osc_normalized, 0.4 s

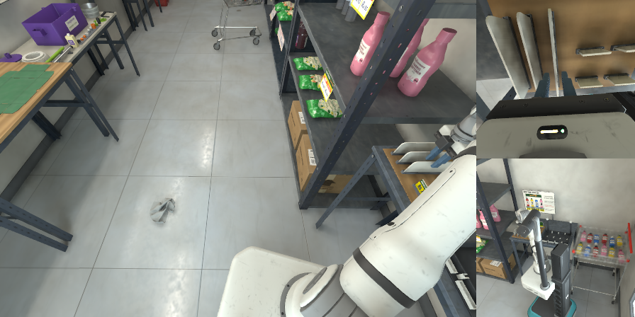R 606 -369 959, 0 0 -100, -97 -25 0, 24. Base. Camera -4 170 1554, 59 16 -79, 27 -96 0

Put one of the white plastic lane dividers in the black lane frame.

[0.003, -0.004, -0.130, 0.000, 0.000, 0.000, 0.57, 0.000, 0.000, 0.000]
